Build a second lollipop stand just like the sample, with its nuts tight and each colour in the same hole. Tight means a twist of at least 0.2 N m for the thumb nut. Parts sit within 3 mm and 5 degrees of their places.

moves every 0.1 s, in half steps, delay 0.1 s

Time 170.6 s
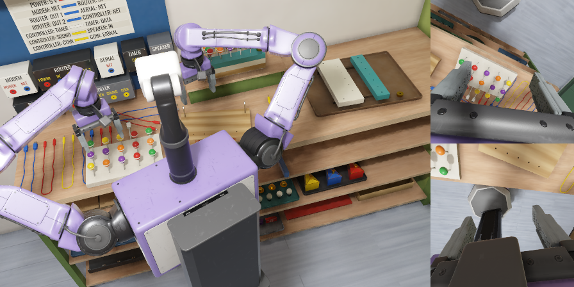C546 R467713507500600500587500550094e547664487 L398709458500600500414500449094e347670393

hold
B500500502
B499500506
B498500513
B496500520
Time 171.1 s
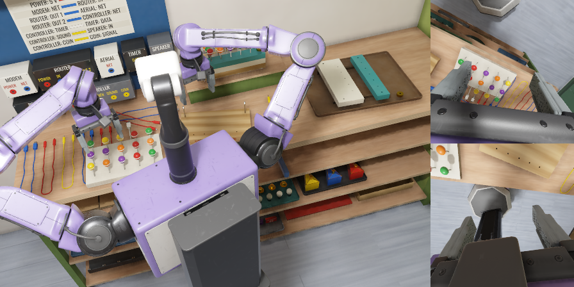C546 R465713506500600500586500551094e546664488 L397709456500600500415500448094e347670391

B495500527
L499500497 B494500533
R498500499 B493500539
B492500544
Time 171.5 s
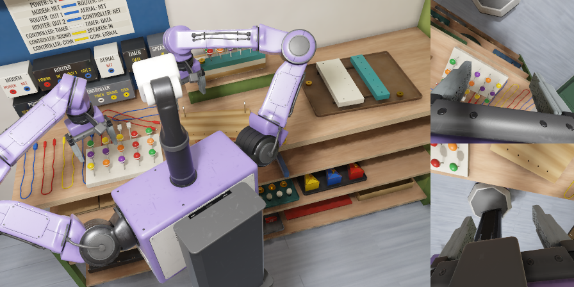C546 R455713503500600500579500561094e539664493 L393709445500600500421500439094e350671377

B491500550
B490499555
B489499560
R499498497 L499500497 B489499564
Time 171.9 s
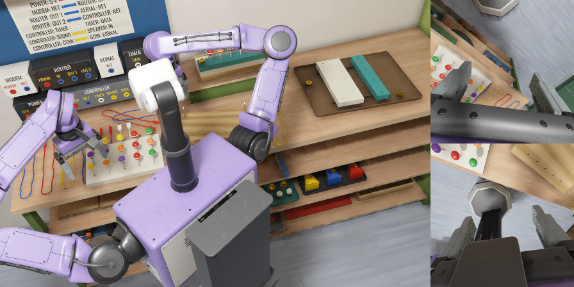C546 R442713497500600500570500572094e525664500 L389709431500600500431500428094e358671355

B488499568
B487499572
B486499575
L501498498 B486499578
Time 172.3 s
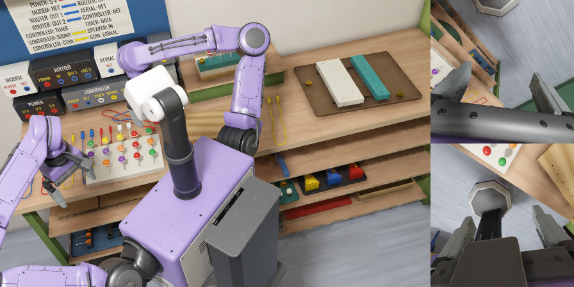C546 R423713482500600500550500587094e505664505 L388709405500600500451500413094e374671327

B486499580
R500500500 B485499582
B485499583
B485499585
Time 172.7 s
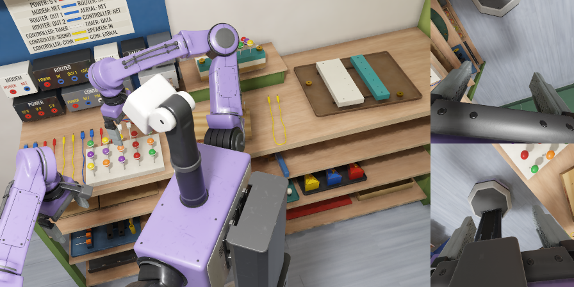C546 R409713466500600500530500595094e482664506 L392709383500600500471500404094e398671302

B485499585
B484499585
B484499584
B485499584
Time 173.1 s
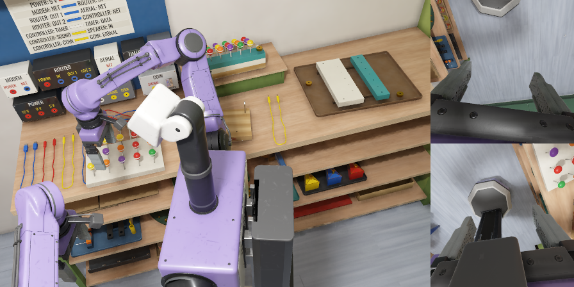C546 R398713441500600500502500600094e459664501 L405709356500600500499500400094e430671282

B486499582
B486499579
B486499576
B487499574
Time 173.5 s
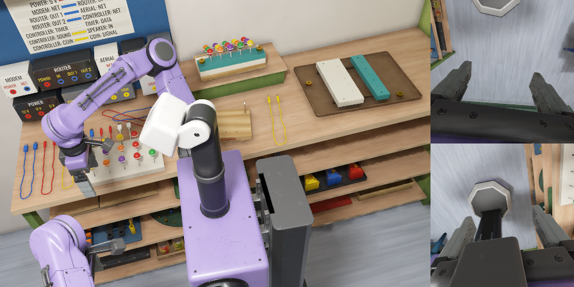C546 R394713418500600500478500598094e438664491 L420709338500600500523500403094e463671271

B487499570
B488499566
B489499561
B490499556
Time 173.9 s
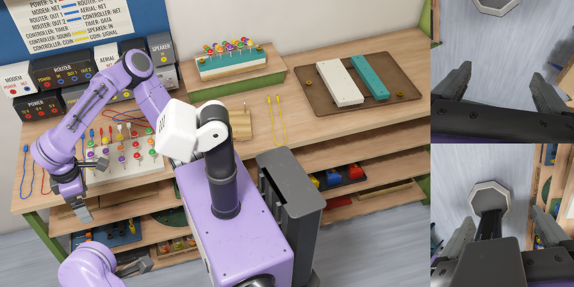C546 R394713401500600500461500592094e424664479 L435709327500600500540500408094e493671269

L499500502 B491499551
B492499546
R499500502 B492499540
B493499534
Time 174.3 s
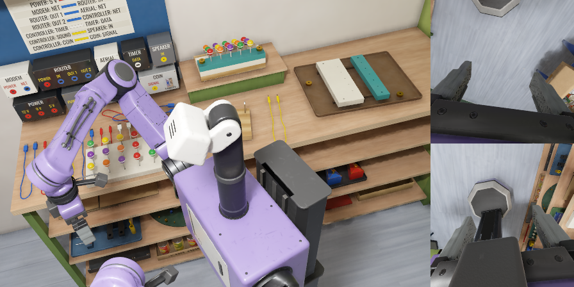C546 R398713387500600500447500585094e415664469 L449709320500600500553500415094e513671271

B495499528
L499500502 B496499522
B497499516
R499500502 L497500501 B499499510
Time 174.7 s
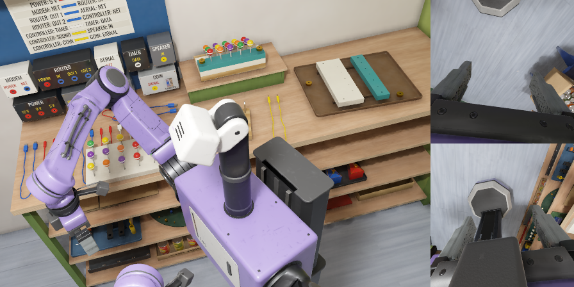C546 R399713382500600500442500582094e411664464 L454709318500600500558500419094e523671273

R501500503 B499499503
B496499499
B490499497
B484500495
